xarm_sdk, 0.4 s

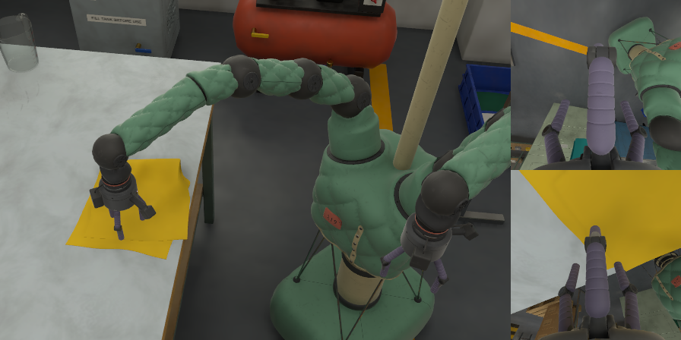R 704 -267 891, 0 0 -100, -71 -71 0, 71. L 370 302 1046, 0 0 -100, 0 -100 0, 102. Camera 1048 569 2027, -46 -50 -73, -77 64 4
right.set_servo_cartesian([703.7, -267.4, 891.4, -179.8, 0.1, -45.2])
right.set_gripper_position(595)
left.set_servo_cartesian([369.5, 302.2, 1045.8, 179.9, 0.0, 0.2])
left.set_gripper_position(850)

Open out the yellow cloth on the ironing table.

right.set_servo_cartesian([698.3, -247.2, 834.9, -172.2, 0.3, -42.9])
left.set_servo_cartesian([369.1, 302.2, 1046.0, 179.9, 0.0, 0.2])
